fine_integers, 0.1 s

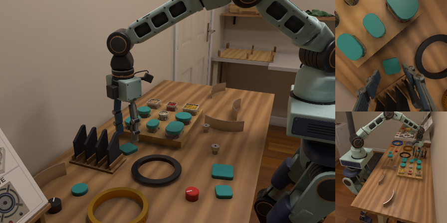R 563 304 65, 0 0 -100, -92 40 0, 63. Base. Camera 149 1008 496, 33 -85 -41, -93 -37 0
56322,30443,6496,17246,-26223,44,6266,0,0,0

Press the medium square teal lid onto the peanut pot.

56322,30443,4796,17302,-26218,1,6266,-9,5,0
